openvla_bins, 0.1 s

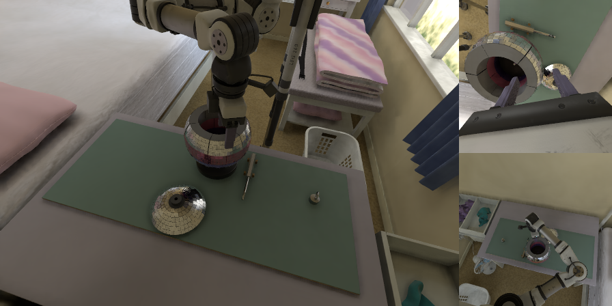R -9 -51 529, -8 64 76, 22 76 -61, 68. Base. Camera 604, 7 -64 -76

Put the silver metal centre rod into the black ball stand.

130 131 125 129 136 139 151 128 128 128
